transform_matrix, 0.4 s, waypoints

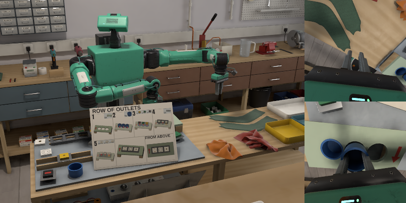R 468 82 107, 1 0 -100, 19 -98 0, 38. L 516 502 212, 1 -1 -100, 30 -95 1, 20. Base. Camera 2071 -631 942, -84 37 -39, 41 91 0
right matrix: 0.981 0.195 0.010 0.468 0.195 -0.981 -0.003 0.082 0.009 0.004 -1.000 0.107; gripper: 0.038
left matrix: 0.955 0.297 0.013 0.516 0.297 -0.955 -0.007 0.502 0.010 0.011 -1.000 0.212; gripper: 0.020
base: 0.000 0.000 0.000

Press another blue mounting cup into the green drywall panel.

right matrix: 0.981 0.194 0.010 0.469 0.194 -0.981 -0.002 0.084 0.010 0.004 -1.000 0.089; gripper: 0.041
left matrix: 0.955 0.296 0.013 0.516 0.297 -0.955 -0.006 0.501 0.011 0.010 -1.000 0.212
